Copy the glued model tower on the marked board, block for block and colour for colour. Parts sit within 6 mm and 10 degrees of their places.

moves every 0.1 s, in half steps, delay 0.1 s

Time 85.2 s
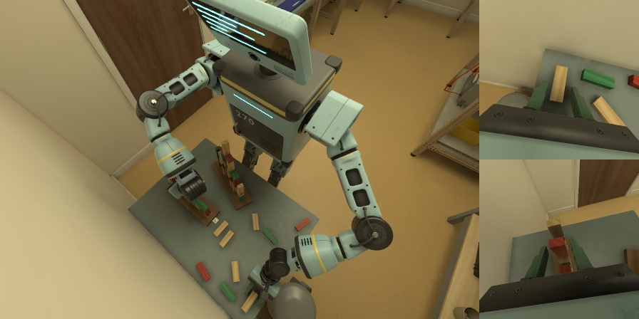C559 R419711350443567548565501576044e418635382 L499746240457574449423498564044e590672287

L500510500
hold
hold
L500500500500500500471
hold
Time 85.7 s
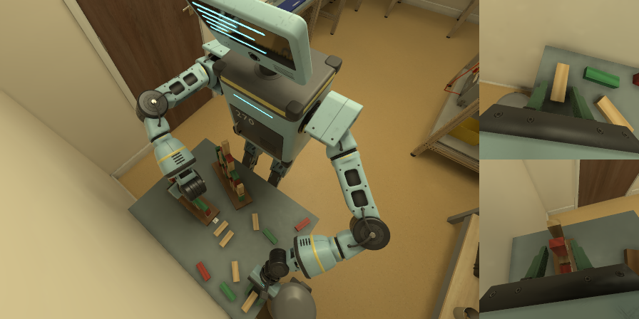C559 R419711350443567548565501576044e418634382 L500749240457574449423499564044e590674287

hold
hold
hold
hold
R507468493 L500472500
R519434488 L499440503503498501500
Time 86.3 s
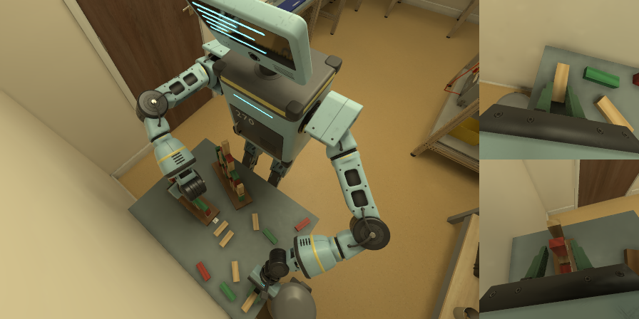C559 R419710350443567548565501576044e418634382 L500748240457574449423499564024e590674287

R528418499493500493500e507424515 L487420518515488502500e507456488
R530430521486500483500e488418536 L476424544533478503500
R518462562479500475500 L457428570544470502500
R508500602476500470500 L441442593552466503500
R503530617475502468500e405506625 L429450607553464504500
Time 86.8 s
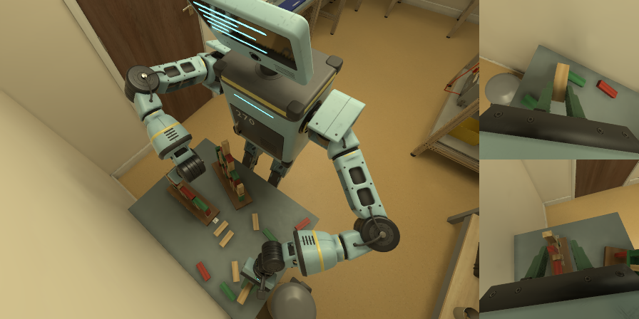C559 R426695358453579538564501577044e414618390 L493729251462585462413482547024e589665285

R506552613476502470500e413532627 L426456614553464504500
R508578602479502471500e430550616 L426462614552464503500
R510590586480500472500 L424462615550466504500
R509592563484500479500 L422468616550466504500e423508499
R508580542489500486500 L422470616550466504500e424510504
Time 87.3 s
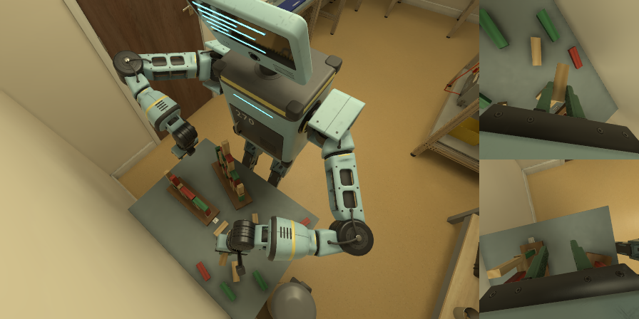C559 R427716386477595519565501576044e392630425 L471716285467594497406467499024e567667282

R506560525495500492500 L422468616550466504500e425514510
R504542514498500497500 L422468616548466505500
R502522506 L422468616551466505500
R499508503 L420470616553464504500
L418470617554460506500
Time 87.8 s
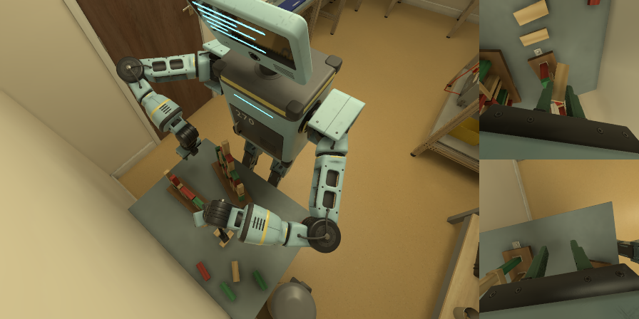C559 R428726389480597516565500576044e390636428 L450708317460587529414475455024e547673286

L420474613556460507500
L431486596554464506500
L442498576545468504500
L458512549531478504500
L472518527517488504500
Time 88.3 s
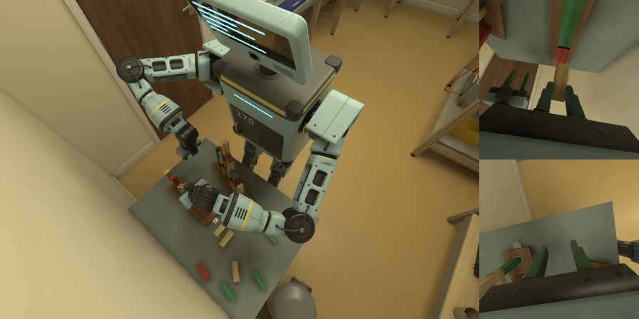C559 R428726389480597516565501576044e390636428 L434704339446569548433499426024e537682294

L489514512506494501500
L498506504
hold
hold
L495510503
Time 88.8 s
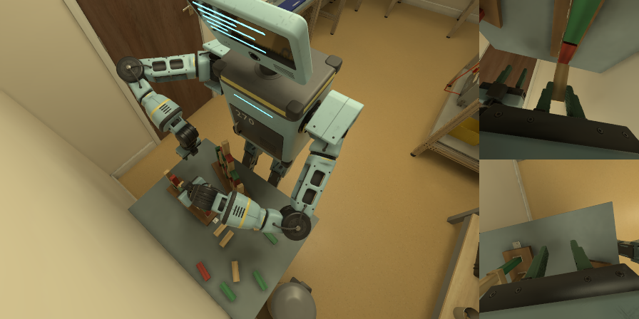C559 R428726389480597516565501576044e390636428 L431707341444567549436501424024e536686297

L492518505e497502502
L494518506
L500512500
L502508499
L501504497501500502520
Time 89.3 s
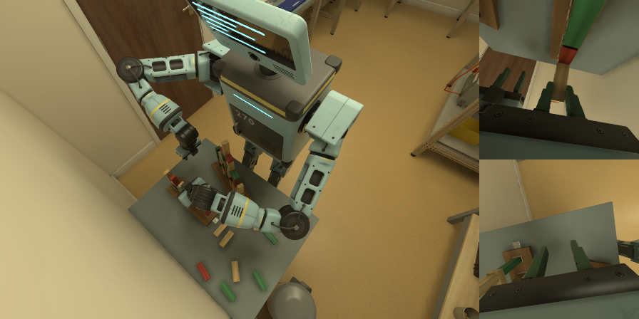C559 R428726389480597516565501576044e390636428 L430711342444567549435501424024e535687298

L500502500
hold
hold
hold
hold
L509466492
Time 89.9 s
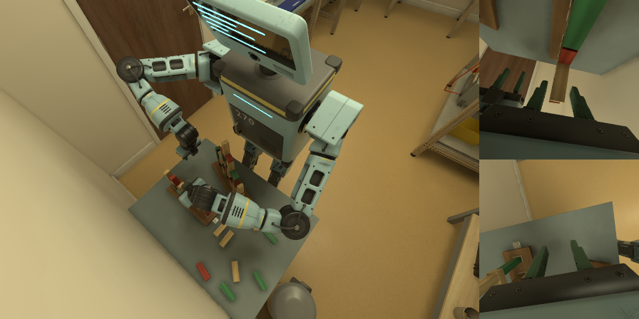C559 R428726389480597516565501576044e390636428 L430711342443566549435501424044e536687298

L520436483499504498500
L533432474493528493500
L548450467486558490500
L556464462481580489500
L564480459478594488500
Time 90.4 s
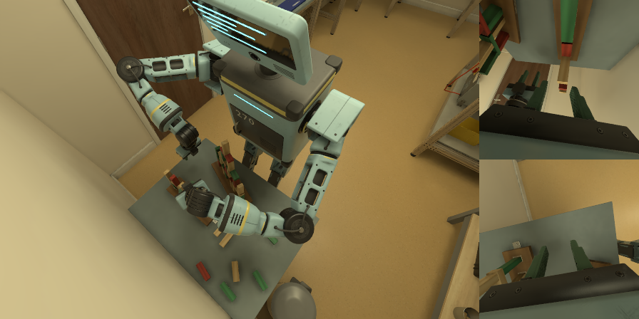C559 R428726389480597516565501576044e390636428 L439697336462573557417500445044e535678293

L571490459475600490500
L575498457473602496500
L578502455472602501500e480432491
L580508454473602506500e503414479
L580510451474600512500e522414474
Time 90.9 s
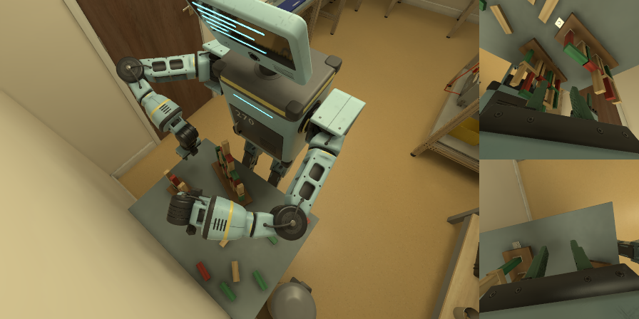C559 R428726389480597516565500576044e390636428 L458696324516587546406499534044e526662292

L581514453476598515500e539430472
L583516456481600519500e557450471
L583520459487600520500e572476468
L583520463492598524500
L584524468496598527500
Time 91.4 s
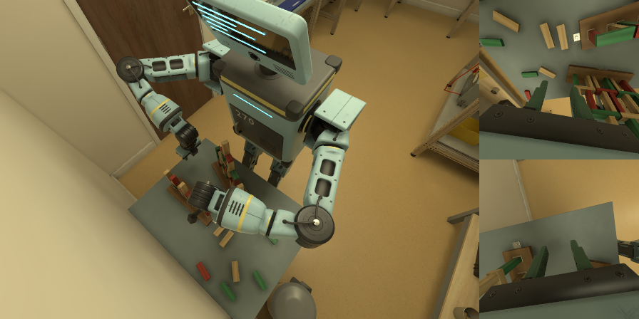C559 R428726390480597516565500576044e390636428 L483701312522597506480499598044e544646282

L585524474500598526500
L587526480506598525500
L585528484511594524500
L582528488514592522500
L581530493515588516500
